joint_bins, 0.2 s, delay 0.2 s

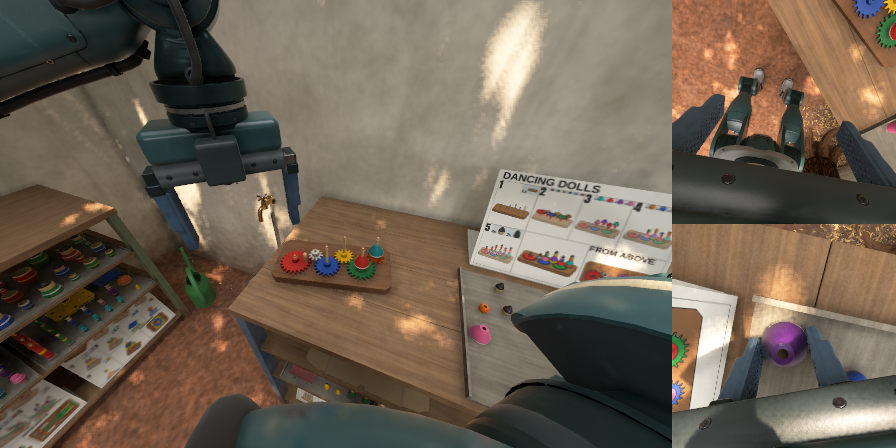R joints 67 96 -131 40 136 -45 41, 71 -843 25, -8 -24 -97, -95 32 0, 43. L joints 110 12 -75 96 -67 106 -89, 352 -14 377, 0 0 -100, 0 -100 0, 110. Torso joints 469. Base. Camera 109 -33 549, 72 -30 -62, -39 -92 0

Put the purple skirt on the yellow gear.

123 142 160 143 95 119 137 82 128 128 128 128 128 128 128 255 128 128 128 128
